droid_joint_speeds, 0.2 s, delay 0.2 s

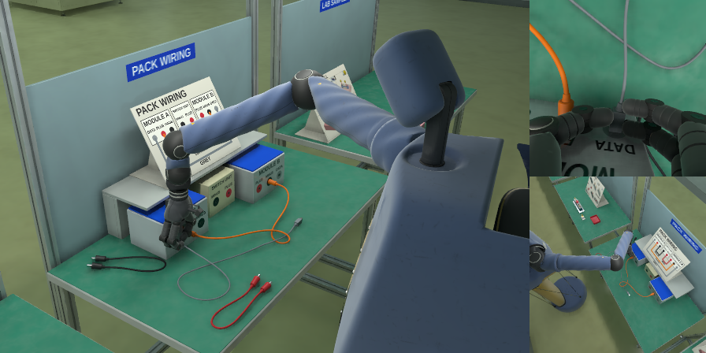R joints 95 42 -114 87 -67 3 47, 852 -346 60, 4 2 -100, 4 100 2, 10, tips 0 -17 159, 15 15 159, -15 17 160. Torso joints 797. Base. Camera -50 917 1124, 38 -80 -47, -90 -43 1

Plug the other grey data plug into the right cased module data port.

[0.11, 0.29, -0.03, 0.39, -0.05, -0.13, 0.45, 0.77, 0.000, 0.005, -0.003, 0.000, 0.000, 0.000, 0.000, 0.000, 0.000, -0.002, 0.000, 0.000, 0.00]
